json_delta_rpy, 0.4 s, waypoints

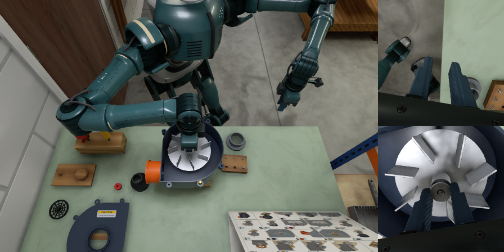R 373 -287 988, 0 -1 -100, -77 63 0, 25. L 450 128 922, 0 0 -100, 64 -77 0, 24. Base. Camera 608 -474 1635, -39 31 -87, 63 77 -1

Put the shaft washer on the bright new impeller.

{"right": {"position": {"x": -0.4, "y": -1.3, "z": -9.0}, "rotation": {"roll": -0.1, "pitch": 0.2, "yaw": 0.0}, "grip": 0.14}, "left": {"position": {"x": -0.1, "y": -0.1, "z": 0.1}}, "base": {"forward": 0.0, "left": -0.1, "turn_left": 0.0}}
